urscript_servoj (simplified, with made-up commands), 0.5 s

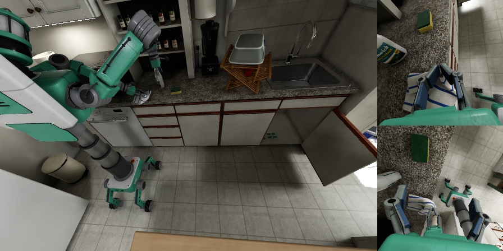R joints 152 50 14 107 -60 -63 109, 456 -466 1095, 0 0 -100, -99 -10 0, 116. L joints 98 -19 57 81 45 24 -118, 440 -290 959, 31 -67 -67, -95 -25 -19, 3. Torso joints 406. Base. Camera -465 -813 1581, 65 14 -75, 8 -99 -12
right: servoj([2.6482, 0.8770, 0.2429, 1.8668, -1.0468, -1.1016, 1.9019])
right: rq_move(0)
left: servoj([1.7031, -0.3267, 1.0004, 1.4186, 0.7817, 0.4225, -2.0508])
left: rq_move(248)
set_torso([0.406])
set_base([0.000, 0.000, 0.0000])

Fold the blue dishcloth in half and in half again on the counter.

right: servoj([2.6478, 0.8748, 0.2404, 1.8674, -1.0457, -1.0978, 1.9001])
left: servoj([1.5333, -0.3492, 1.0240, 1.3596, 0.5997, 0.4491, -2.1266])
left: rq_move(255)
